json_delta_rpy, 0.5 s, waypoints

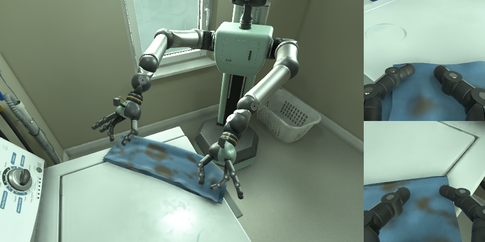R 924 -292 988, 83 -3 -55, -4 -100 -1, 35, tips 0 -27 145, 23 103 129, 0 26 146, -23 102 129. L 958 62 954, 93 -16 -33, -20 -98 -8, 22, tips 0 21 145, 23 -103 129, 0 -19 147, -23 -102 129. Camera 1307 128 1537, -68 -29 -67, -37 93 -3

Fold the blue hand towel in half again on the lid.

{"right": {"position": {"x": -19.0, "y": -2.0, "z": -4.4}, "rotation": {"roll": 0.2, "pitch": 6.9, "yaw": 0.6}, "grip": 0.29, "thumb": {"thumb_x": 0.0, "thumb_y": -0.5, "thumb_z": -0.1}, "index": {"index_x": 0.0, "index_y": -0.9, "index_z": 0.1}, "middle": {"middle_x": 0.0, "middle_y": 0.3, "middle_z": -0.1}, "ring": {"ring_x": 0.0, "ring_y": 0.9, "ring_z": 0.3}}, "left": {"position": {"x": 0.3, "y": -0.2, "z": -16.0}, "rotation": {"roll": -0.1, "pitch": 0.4, "yaw": 0.0}, "grip": 0.17, "thumb": {"thumb_x": 0.0, "thumb_y": -0.1, "thumb_z": 0.1}, "index": {"index_x": 0.0, "index_y": -0.2, "index_z": 0.4}, "middle": {"middle_x": 0.0, "middle_y": 0.0, "middle_z": 0.1}, "ring": {"ring_x": 0.0, "ring_y": 0.1, "ring_z": 0.1}}}
